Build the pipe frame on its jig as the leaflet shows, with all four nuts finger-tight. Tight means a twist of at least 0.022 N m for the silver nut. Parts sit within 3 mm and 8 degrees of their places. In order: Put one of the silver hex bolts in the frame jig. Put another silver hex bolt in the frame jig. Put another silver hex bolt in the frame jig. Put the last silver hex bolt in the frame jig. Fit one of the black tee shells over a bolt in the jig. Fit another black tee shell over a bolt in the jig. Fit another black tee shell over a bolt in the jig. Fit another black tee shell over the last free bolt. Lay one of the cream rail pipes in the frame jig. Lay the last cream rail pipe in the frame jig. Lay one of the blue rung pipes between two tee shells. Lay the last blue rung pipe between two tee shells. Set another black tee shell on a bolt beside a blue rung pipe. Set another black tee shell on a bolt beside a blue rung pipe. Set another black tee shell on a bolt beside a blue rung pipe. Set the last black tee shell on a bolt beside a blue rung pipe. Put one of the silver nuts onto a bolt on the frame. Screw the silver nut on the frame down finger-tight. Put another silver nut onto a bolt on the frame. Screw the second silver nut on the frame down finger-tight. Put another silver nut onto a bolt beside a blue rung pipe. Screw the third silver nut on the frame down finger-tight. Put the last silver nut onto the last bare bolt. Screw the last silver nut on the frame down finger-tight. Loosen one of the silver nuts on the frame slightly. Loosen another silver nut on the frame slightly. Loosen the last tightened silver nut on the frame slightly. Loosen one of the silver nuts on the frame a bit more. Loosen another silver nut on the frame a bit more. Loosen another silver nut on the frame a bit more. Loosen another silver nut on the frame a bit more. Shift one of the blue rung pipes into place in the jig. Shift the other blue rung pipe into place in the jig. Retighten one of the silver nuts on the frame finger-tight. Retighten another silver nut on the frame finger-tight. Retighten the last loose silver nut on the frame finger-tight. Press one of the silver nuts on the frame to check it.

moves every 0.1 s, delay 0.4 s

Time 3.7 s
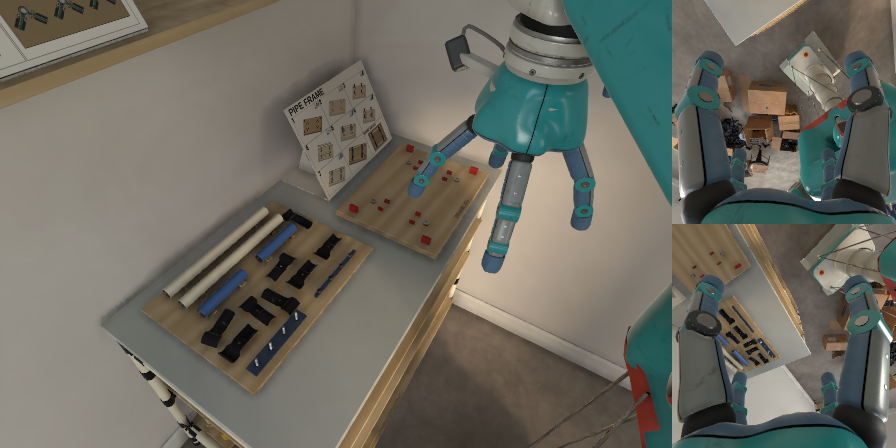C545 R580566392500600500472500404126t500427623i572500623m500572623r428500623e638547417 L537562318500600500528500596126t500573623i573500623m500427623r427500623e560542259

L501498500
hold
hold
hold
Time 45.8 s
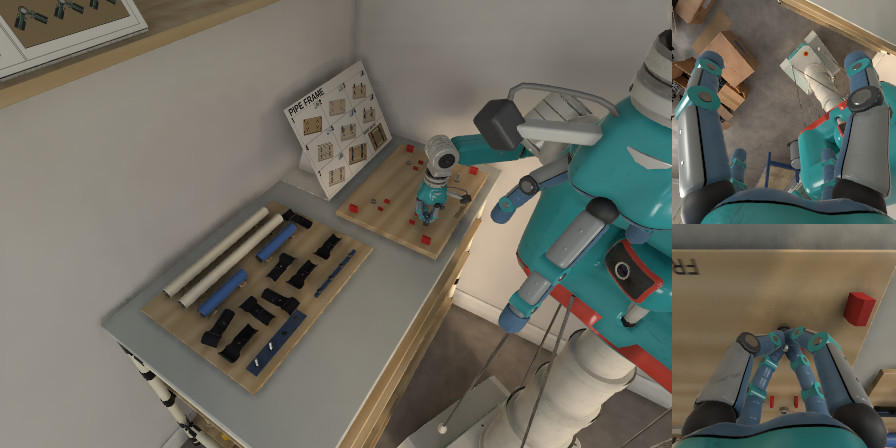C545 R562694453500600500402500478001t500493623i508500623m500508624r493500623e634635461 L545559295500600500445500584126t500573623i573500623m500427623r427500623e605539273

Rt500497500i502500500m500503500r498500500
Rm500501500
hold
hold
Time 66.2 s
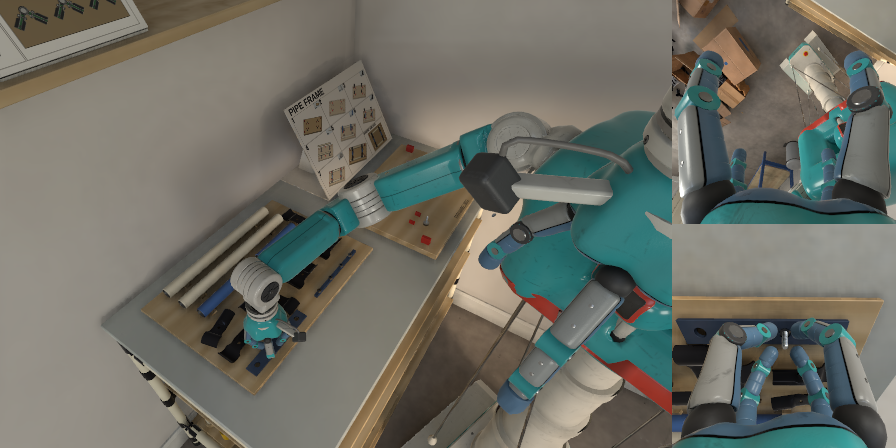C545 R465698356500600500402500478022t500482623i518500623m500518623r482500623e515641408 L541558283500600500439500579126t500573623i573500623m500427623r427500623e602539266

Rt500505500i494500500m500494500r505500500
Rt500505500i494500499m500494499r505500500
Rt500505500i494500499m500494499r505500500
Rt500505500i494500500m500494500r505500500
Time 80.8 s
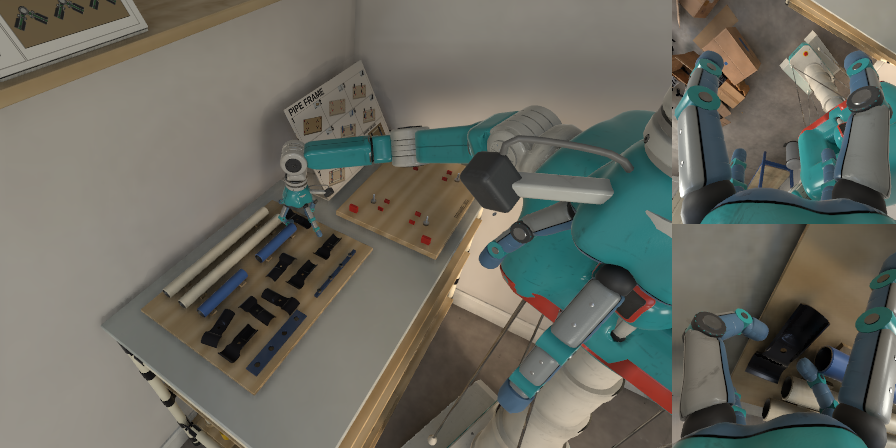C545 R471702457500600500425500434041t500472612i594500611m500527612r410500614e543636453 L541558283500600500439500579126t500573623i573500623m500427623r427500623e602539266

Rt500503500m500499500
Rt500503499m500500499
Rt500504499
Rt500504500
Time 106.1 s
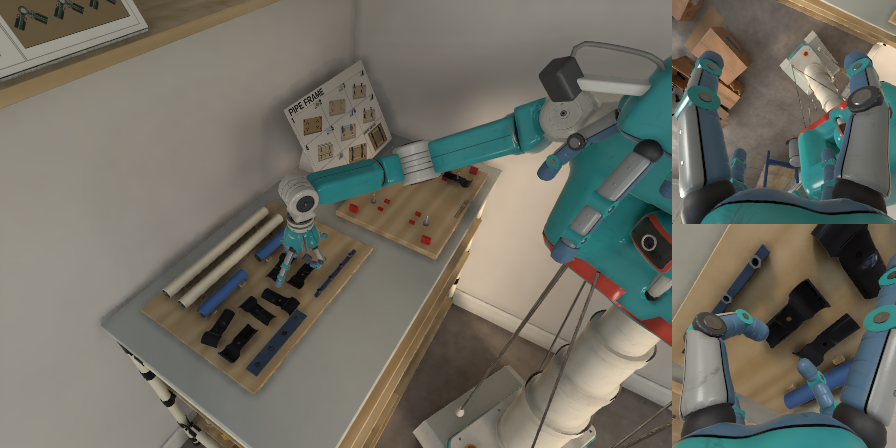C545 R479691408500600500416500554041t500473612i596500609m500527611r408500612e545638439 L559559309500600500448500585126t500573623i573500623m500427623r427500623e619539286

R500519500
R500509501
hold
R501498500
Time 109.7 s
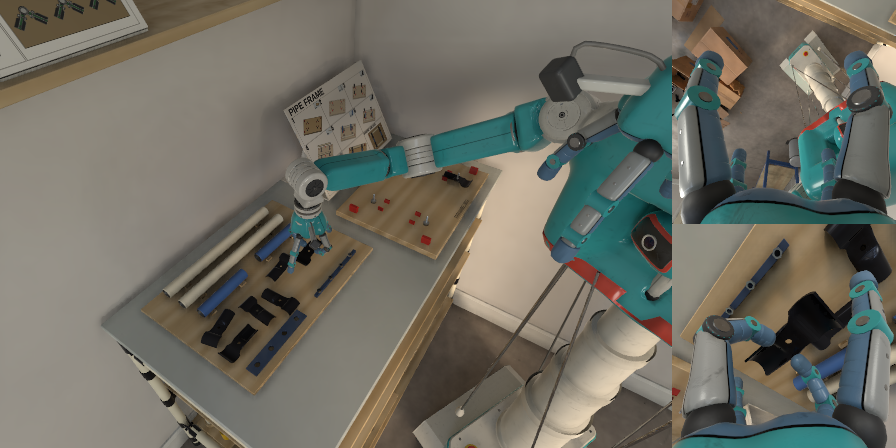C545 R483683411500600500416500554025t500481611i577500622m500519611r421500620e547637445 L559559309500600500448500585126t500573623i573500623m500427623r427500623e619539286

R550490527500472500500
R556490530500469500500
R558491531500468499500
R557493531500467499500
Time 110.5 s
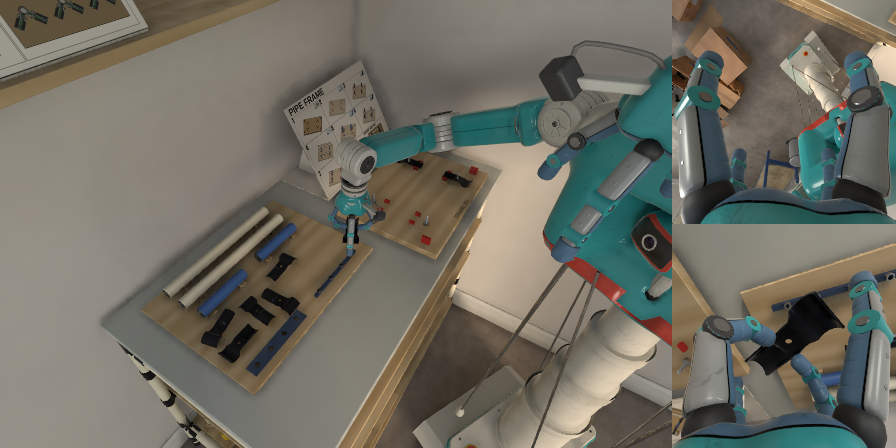C545 R515678428499600500400499495025t500481611i577500622m500519611r421500621e573632477 L559559309500600500448500585126t500573623i573500623m500427623r427500623e619539286

R555507530500469499500
R551512528501471499500
R545517523501475500500
R529520514500484500500
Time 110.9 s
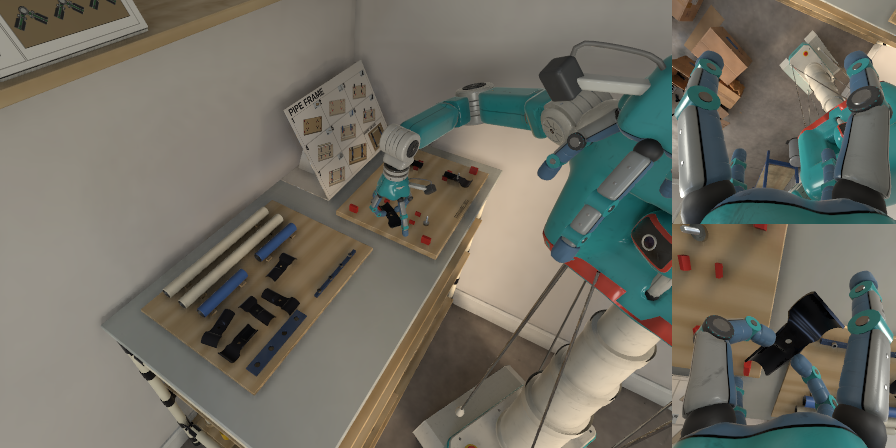C545 R539679442499600500415499447025t500481611i577500622m500519611r421500621e597622491 L559559309501600500448500585126t500573623i573500623m500427623r427500623e619539286

R513520506500493499500
R503513502
R500503500
hold
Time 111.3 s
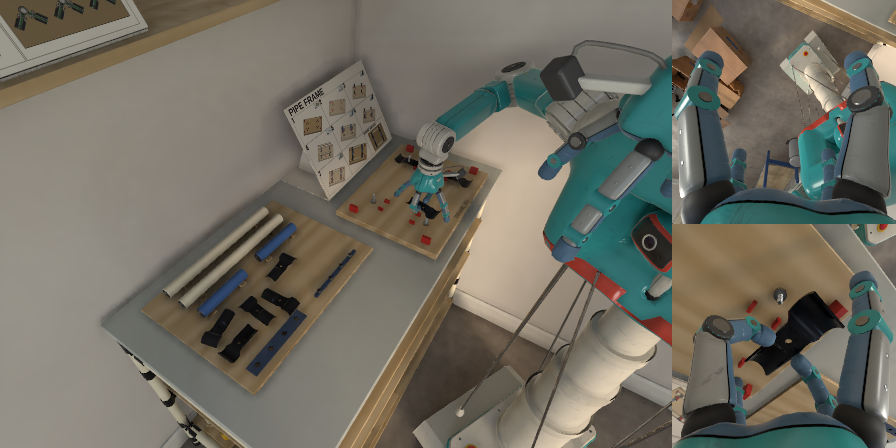C545 R560685453499600500443500418025t500480611i577500622m500519611r421500621e618615495 L560558309500600500448500585126t500573623i573500623m500427623r427500623e619539286

hold
hold
hold
R500499500
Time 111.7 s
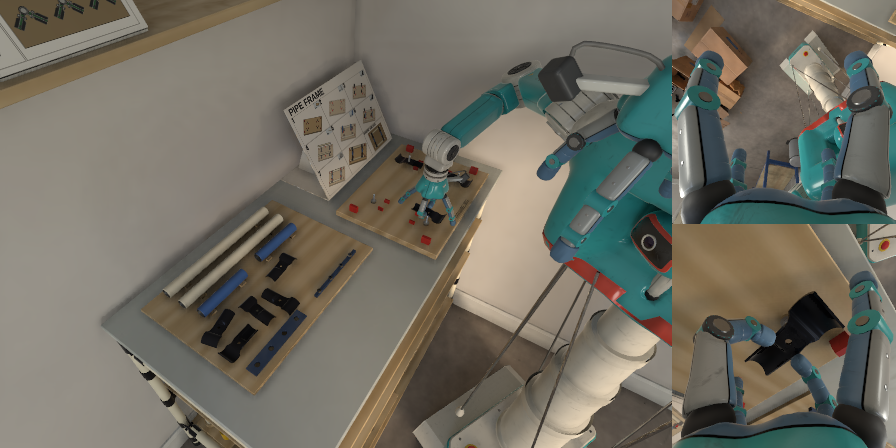C545 R561690454500600500446500416025t500480611i577500622m500519611r421500621e618616494 L559559309500600500448500585126t500573623i573500623m500427623r427500623e619539286

R500499499
hold
hold
hold
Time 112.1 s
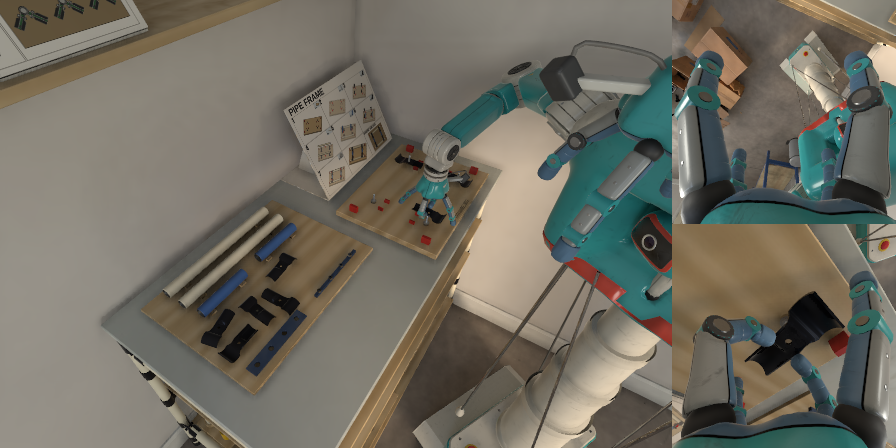C545 R561690454500600500446500416025t500480611i577500622m500519611r421500621e618616494 L559559309500600500448500585126t500573623i573500623m500427623r427500623e619539286

R500503501500500501500
R499508502
R499508501
R500506500
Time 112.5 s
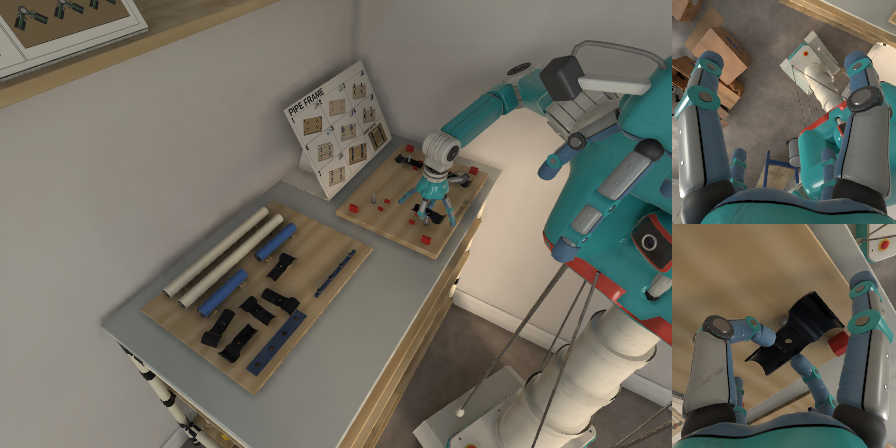C545 R561690454500600500446500416025t500480611i577500622m500519611r421500621e617616494 L559559309500600500448500585126t500573623i573500623m500427623r427500623e619539286

R500502500
hold
hold
R500504500
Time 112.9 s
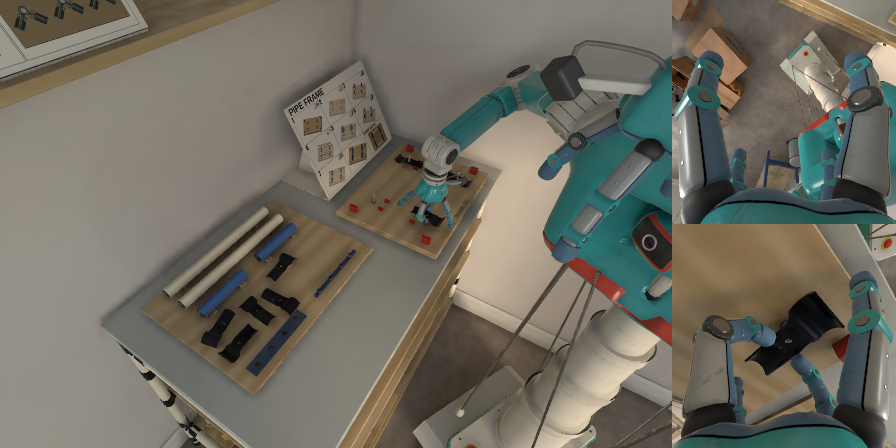C545 R561694454499600500446500416025t500480611i577500622m500519611r421500621e617618494 L559559309500600500448500585126t500573623i573500623m500427623r427500623e619539286

R500509500
R501509501
R501506501
R500503500
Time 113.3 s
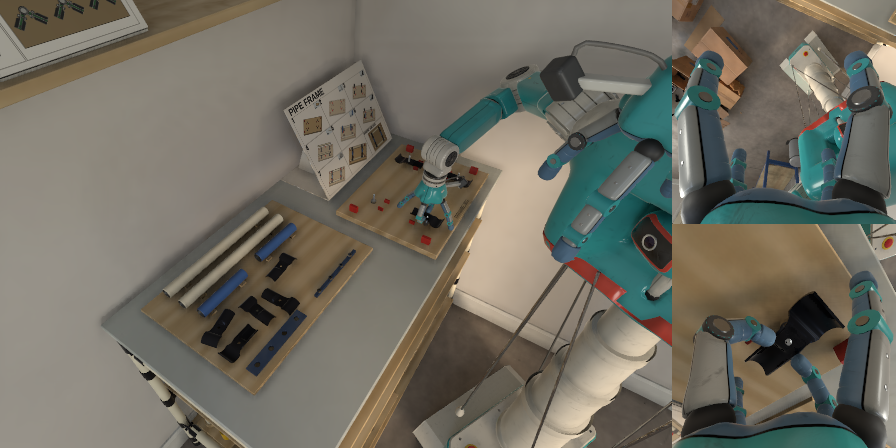C545 R561695454499600500446500416025t500480611i577500622m500519611r421500621e617619494 L560559309500600500448500585126t500573623i573500623m500427623r427500623e619539286

hold
hold
hold
Rt500504498m500493496
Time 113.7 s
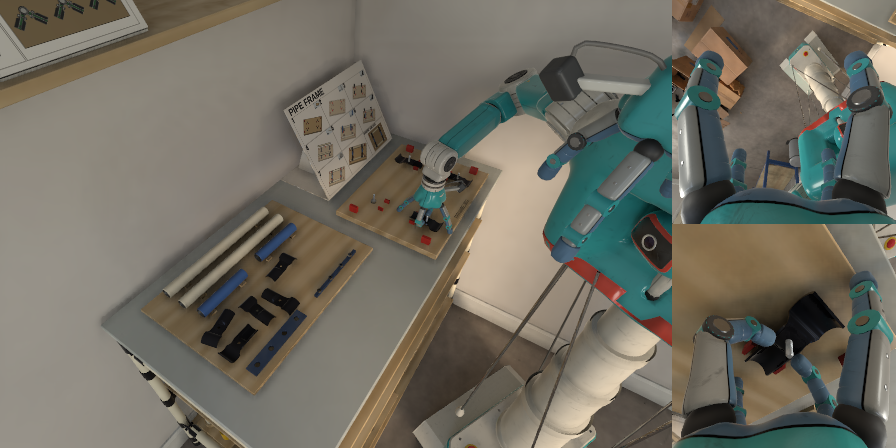C545 R561699454499600500446500416025t500480611i577500622m500519611r421500621e617621493 L560559309500600500448500585126t500573623i573500623m500427623r427500623e619539286

Rt500500499m500499500
Rt500498500m500502500
Rt500497500m500503500
Rt500496500m500505500
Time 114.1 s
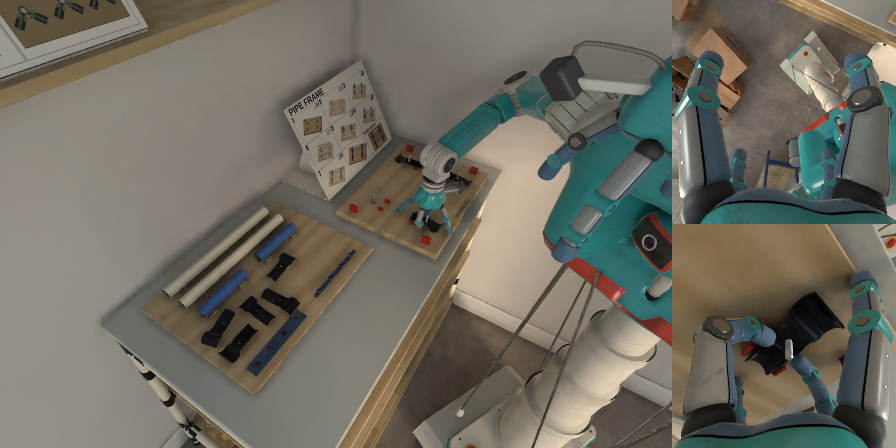C545 R561699454499600500446500416025t500480611i577500622m500519611r421500621e617621493 L560559309500600500448500585126t500573623i573500623m500427623r427500623e619539286

Rt500494500i506500497m500507500r495500497
Ri511500494m500506500r490500494
Ri511500493r489500493
Ri508500494r491500493
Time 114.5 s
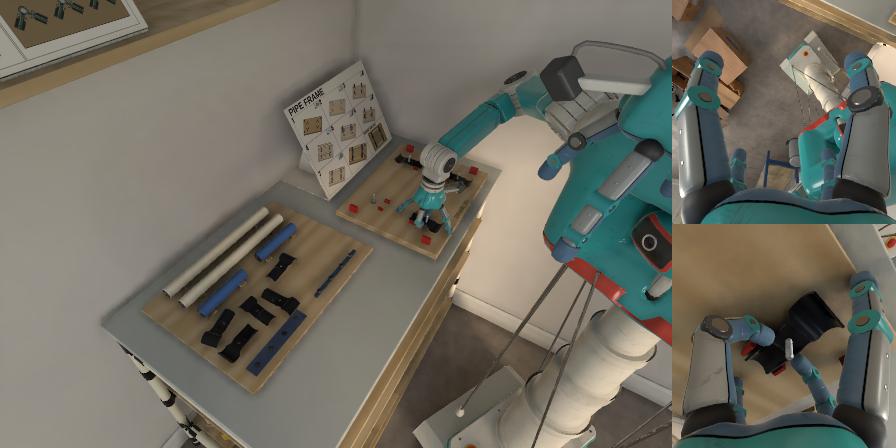C545 R561699454499600500446500416029t500478611i577500622m500520611r421500621e617621493 L560559309500600500448500585126t500573623i573500623m500427623r427500623e619539286

Ri504500497r494500495
Ri510500492r494500495
Rr495500496
R500492500i507500494
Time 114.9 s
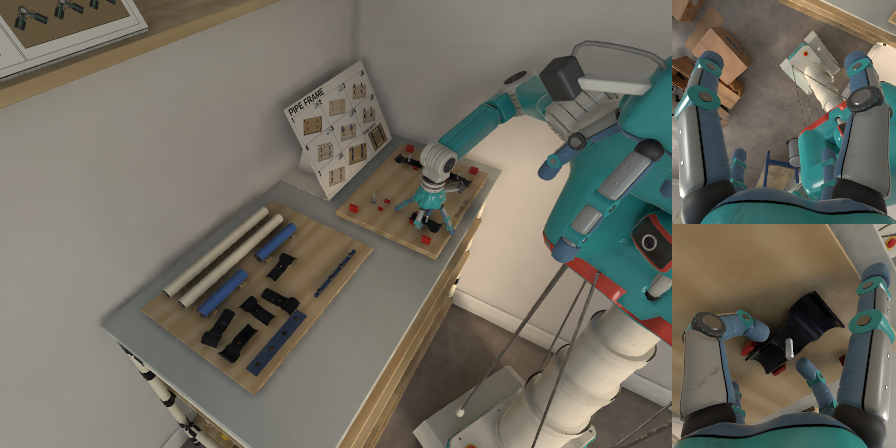C545 R561699454499600500446500416040t500473611i587500616m500527611r411500615e617621493 L560559309500600500448500585126t500573623i573500623m500427623r427500623e619539286

R500480500i503500497
R500470500500501500500r499500499
R499465498500502499500
R487467491499510499500i501500499
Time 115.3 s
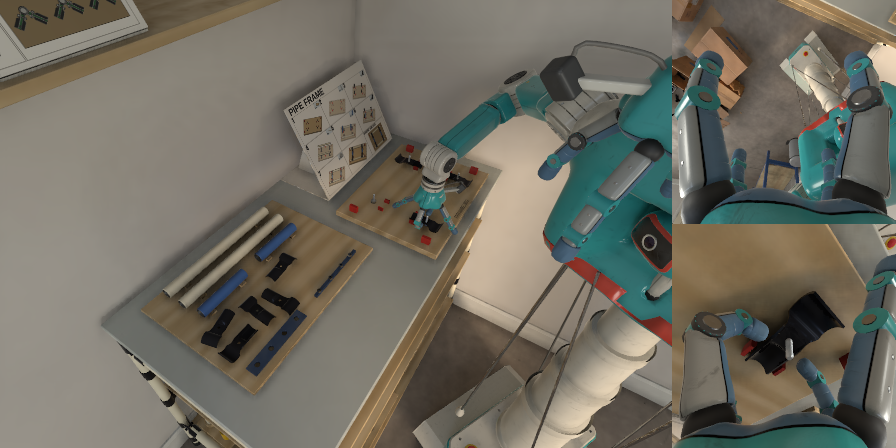C545 R561699454499600500446500416041t500473611i594500611m500527611r405500610e617620493 L560559309500600500448500585126t500573623i573500623m500427623r427500623e619539286

R469473482499523500500
R454480474500534500500
R446487469500540499500
R443492466500542500500e436531476
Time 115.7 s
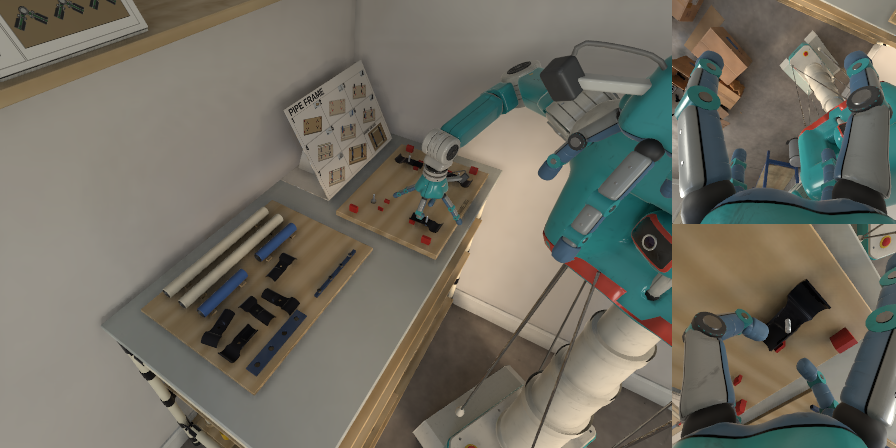C545 R560686453500600500443500418041t500473611i596500609m500527611r404500609e615615495 L560558309500600500448500585126t500573623i573500623m500427623r427500623e619539286

R442494465500543500500e438531468
R442496465500543500500e440523464
R442498464500543501500e443512463
R443501465500542501500e449511459
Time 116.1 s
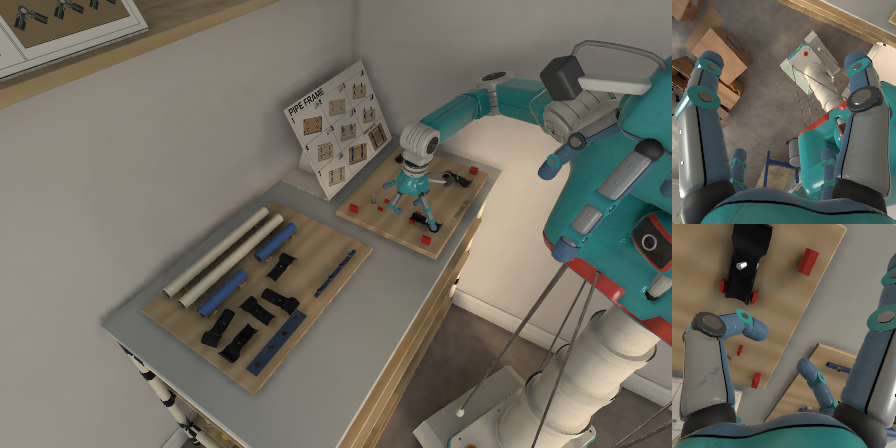C545 R539679441500600500409500458041t500473611i596500608m500527611r404500609e589626488 L559559309500600500448500585126t500573623i573500623m500427623r427500623e619539286

R446502468500541501500
R455502473500535501500
R468501480499525502500
R482500488499514501500
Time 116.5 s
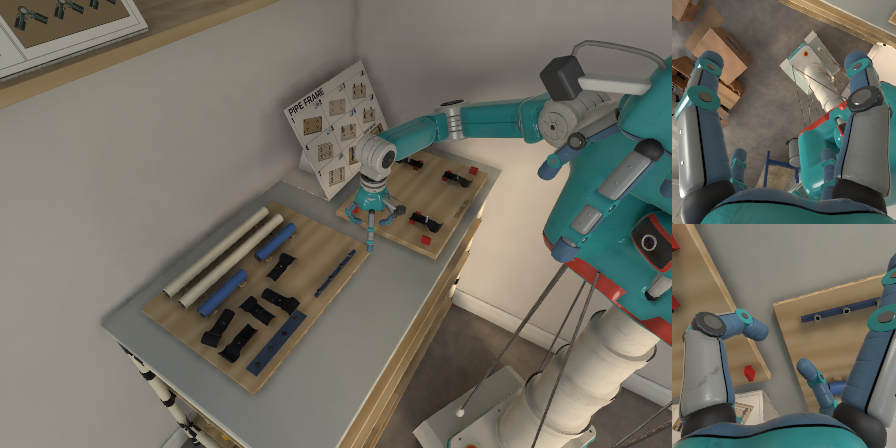C545 R514679425501600501402501522041t500473611i596500608m500527611r404500608e565634470 L559559309500600500448500585126t500573623i573500623m500427623r427500623e619539286

R493499496500506501500
hold
hold
R501498500
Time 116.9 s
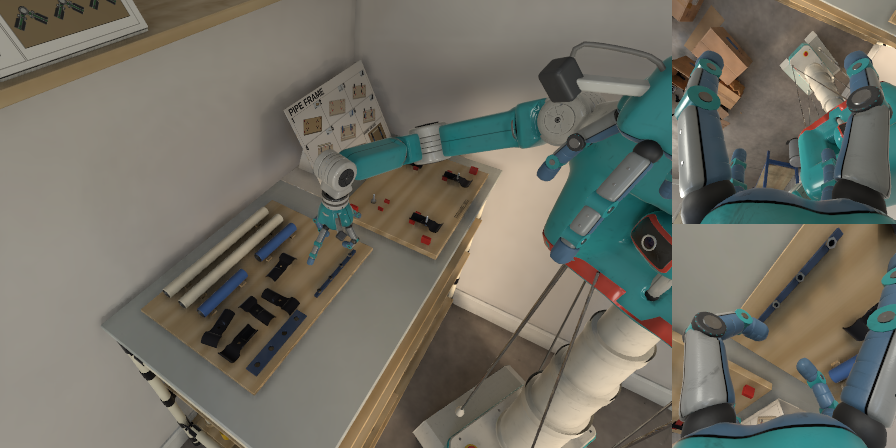C545 R496680414501600500423501564041t500473611i596500608m500527611r404500608e554638455 L559559309500600500448500585126t500573623i573500623m500427623r427500623e619539286

hold
hold
R501498501
hold
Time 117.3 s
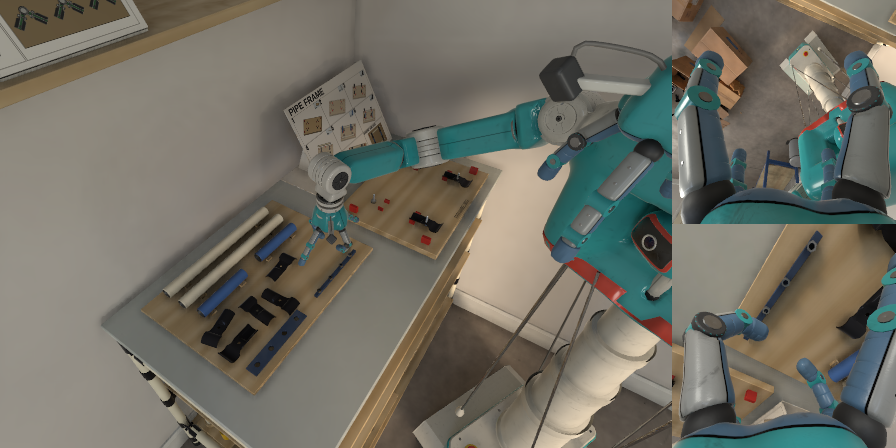C545 R495681413500600500425500566041t500473611i596500608m500527611r404500608e554638455 L559559309500600500448500585126t500573623i573500623m500427623r427500623e619539286

hold
hold
B503500501
B513500505
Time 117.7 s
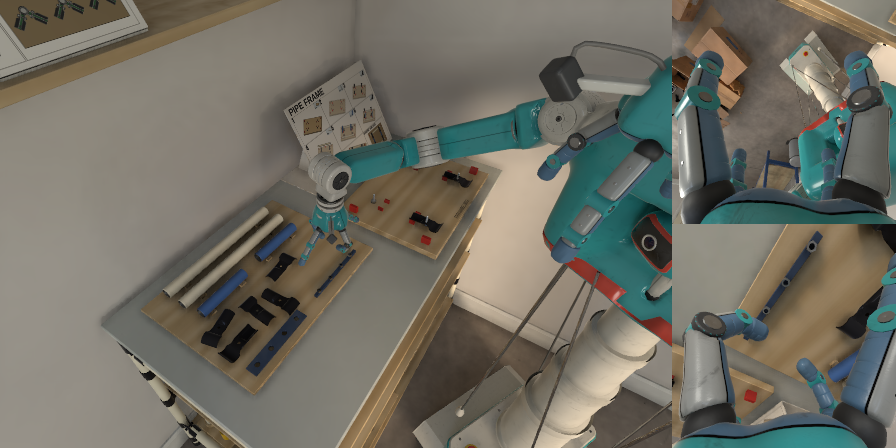C545 R495680413500600500425500566041t500473611i596500608m500527611r404500608e554638455 L559559309500600500448500585126t500573623i573500623m500427623r427500623e619539286

B526500512
B539500513
B549499515
B555500519
B558500523
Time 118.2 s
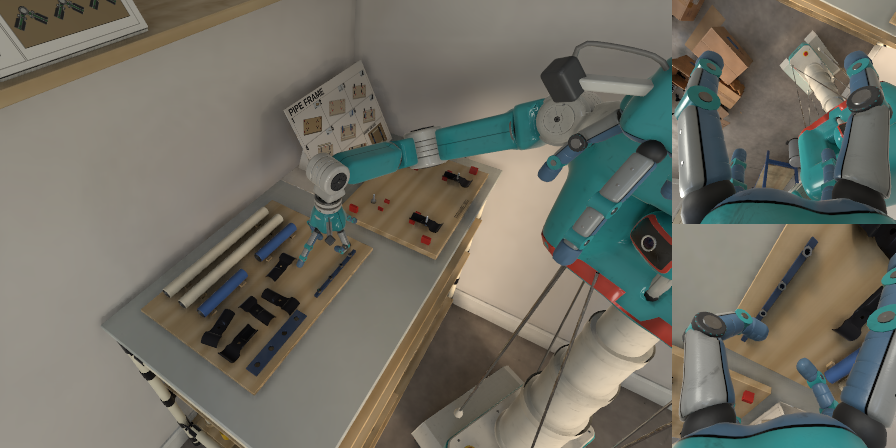C545 R491680408499600500423500564041t500473611i596500608m500527611r404500608e546638449 L558558306500600500446500584126t500573623i573500623m500427623r427500623e616539281

B556501520
B551502519
B543502512
B532503501
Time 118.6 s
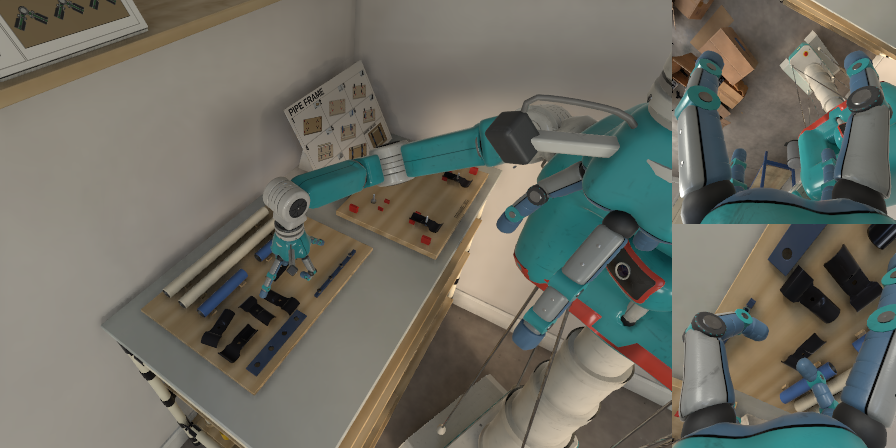C545 R469680385500600500419500558041t500473611i596500608m500527611r404500608e520638429 L542558287500600500440500580126t500573623i573500623m500427623r427500623e602539266

B517504492
hold
hold
hold
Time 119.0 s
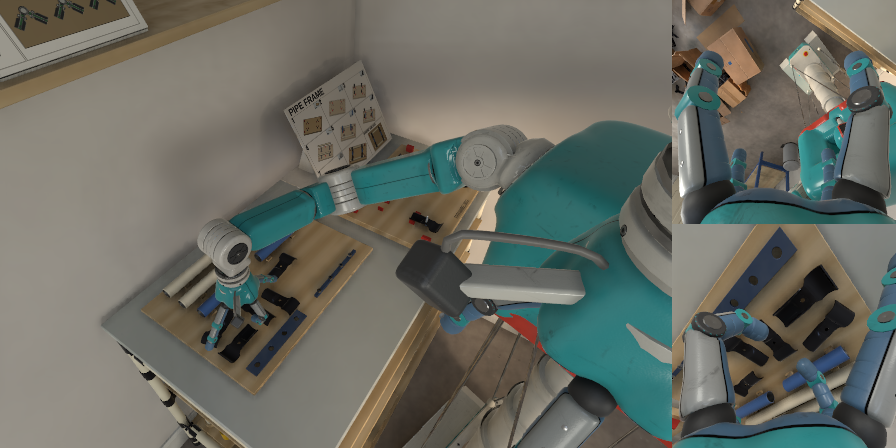C545 R449681358500600501414500552041t500473611i596500608m500527611r404500608e498638409 L530559267501600500434500575126t500573623i573500623m500427623r427500623e593539254

hold
hold
hold
hold
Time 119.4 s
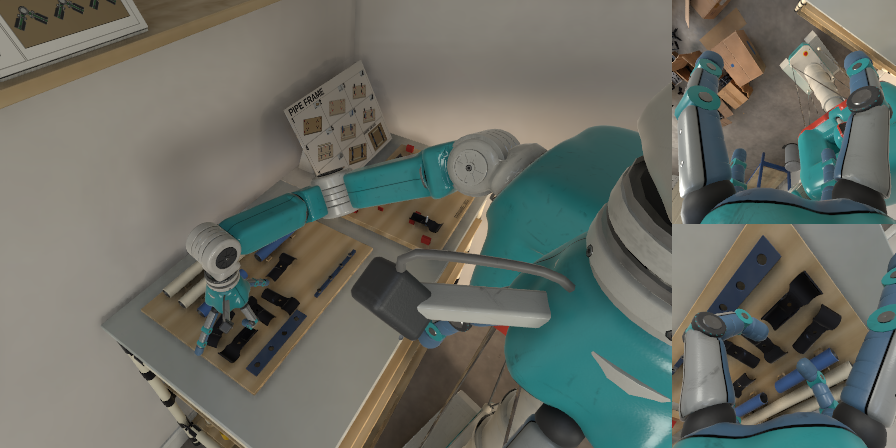C545 R449680360500600500415500553041t500473611i596500608m500527611r404500608e499638410 L528558268500600500435500576126t500573623i573500623m500427623r427500623e590538253

hold
hold
hold
R501510501 B500500500
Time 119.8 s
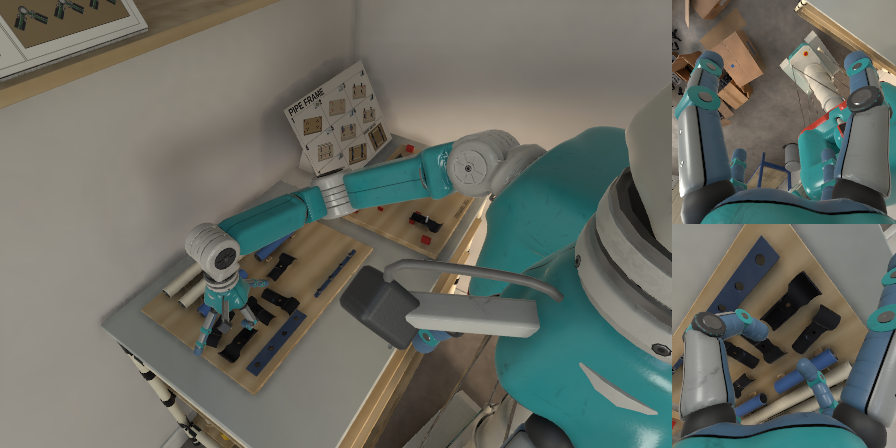C545 R448680360500600500415500553041t500473611i596500608m500527611r404500608e500638411 L527558267500600500435500576126t500573623i573500623m500427623r427500623e590539253

R502520501
R501523500
R501519500
R502511501
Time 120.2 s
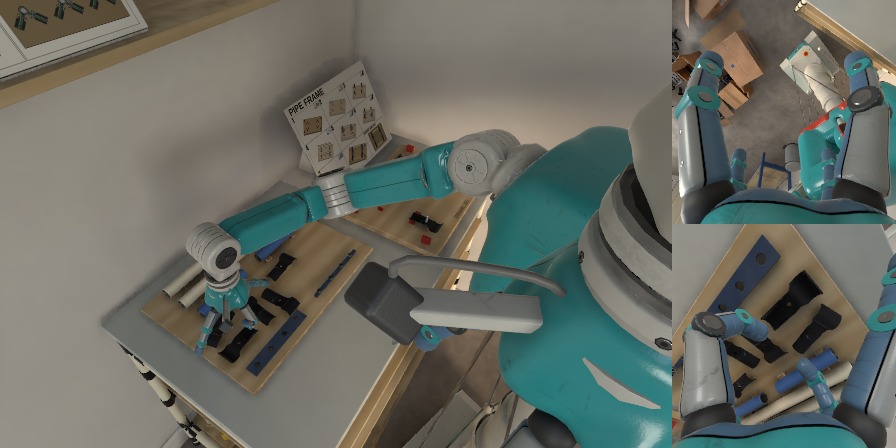C545 R448681360500600500416500553041t500473611i596500608m500527611r404500608e500638410 L527559267500600500435500576126t500573623i573500623m500427623r427500623e590539253

hold
hold
hold
hold
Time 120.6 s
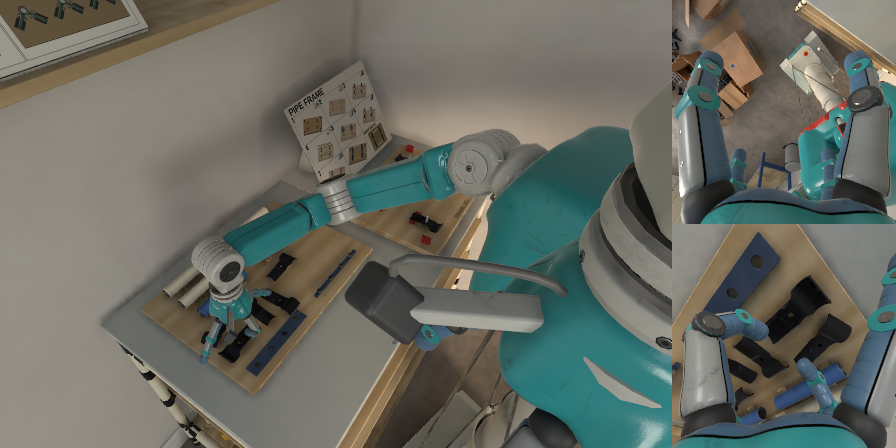C545 R449691360500600500416500554041t500473611i596500608m500527611r404500608e502641410 L527559267500600500435500576126t500573623i573500623m500427623r427500623e590539253

R498511499
R496524497
R497525497500501500500
R499518499
